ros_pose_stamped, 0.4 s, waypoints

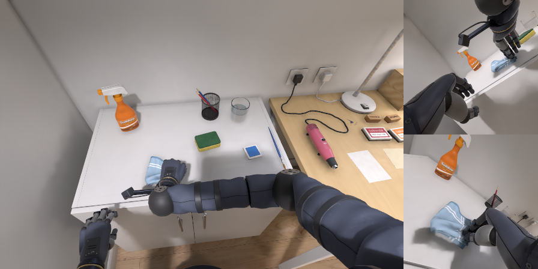R 485 60 786, 27 -3 -96, 95 -14 28, 0, tips 14 40 126, 22 50 126, 3 49 126, -13 47 122, -28 49 110. L 336 236 796, 56 3 -83, -83 -4 -56, 31, tips 15 -24 124, 21 -70 125, 4 -70 125, -13 -70 121, -28 -72 109. Camera 126 -8 1444, 63 -7 -77, -11 -99 0
right_pose: {position: {x: 0.4846, y: 0.0597, z: 0.7857}, orientation: {x: 0.748, y: 0.649, z: 0.093, w: 0.104}}
right_gripper: {position: 0.0000}
right_thumb: {thumb_x: 0.0144, thumb_y: 0.0402, thumb_z: 0.1260}
right_index: {index_x: 0.0221, index_y: 0.0503, index_z: 0.1257}
right_middle: {middle_x: 0.0035, middle_y: 0.0485, middle_z: 0.1261}
right_ring: {ring_x: -0.0126, ring_y: 0.0470, ring_z: 0.1220}
right_little: {little_x: -0.0278, little_y: 0.0490, little_z: 0.1096}
left_pose: {position: {x: 0.3356, y: 0.2363, z: 0.7955}, orientation: {x: -0.693, y: 0.659, z: -0.200, w: 0.213}}
left_gripper: {position: 0.0306}
left_thumb: {thumb_x: 0.0148, thumb_y: -0.0243, thumb_z: 0.1240}
left_index: {index_x: 0.0210, index_y: -0.0696, index_z: 0.1253}
left_middle: {middle_x: 0.0036, middle_y: -0.0701, middle_z: 0.1253}
left_ring: {ring_x: -0.0126, ring_y: -0.0703, ring_z: 0.1215}
left_little: {little_x: -0.0278, little_y: -0.0723, little_z: 0.1095}

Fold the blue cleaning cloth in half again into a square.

right_pose: {position: {x: 0.4846, y: 0.0594, z: 0.7890}, orientation: {x: 0.748, y: 0.649, z: 0.094, w: 0.103}}
right_gripper: {position: 0.0068}
right_thumb: {thumb_x: 0.0151, thumb_y: 0.0333, thumb_z: 0.1243}
right_index: {index_x: 0.0212, index_y: 0.0601, index_z: 0.1249}
right_middle: {middle_x: 0.0038, middle_y: 0.0610, middle_z: 0.1254}
right_ring: {ring_x: -0.0126, ring_y: 0.0591, ring_z: 0.1219}
right_little: {little_x: -0.0279, little_y: 0.0596, little_z: 0.1097}
left_pose: {position: {x: 0.3357, y: 0.2361, z: 0.7956}, orientation: {x: -0.693, y: 0.659, z: -0.200, w: 0.213}}
left_thumb: {thumb_x: 0.0149, thumb_y: -0.0240, thumb_z: 0.1240}
left_middle: {middle_x: 0.0037, middle_y: -0.0702, middle_z: 0.1252}
left_ring: {ring_x: -0.0126, ring_y: -0.0704, ring_z: 0.1214}
left_little: {little_x: -0.0279, little_y: -0.0725, little_z: 0.1095}
